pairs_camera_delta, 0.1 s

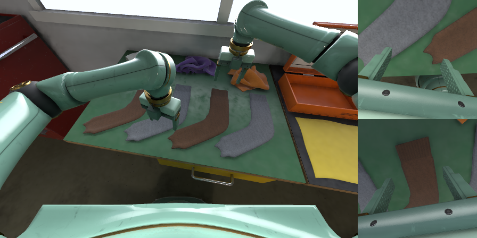R 203 -169 544, 0 55 84, 98 16 -10, 83. L -54 9 457, 0 54 84, 90 37 -24, 83. Base. Head 0 57. Camera 1278, 0 -54 -84

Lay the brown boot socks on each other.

R: position x=+0 y=+4 z=+9 rotation rx=+0.5 ry=+0.0 rz=+0.0 grip=-6 | L: position x=+12 y=+6 z=+1 rotation rx=+0.0 ry=+4.3 rz=+6.7 grip=-6 | head pan=+0.2 tilt=-0.1
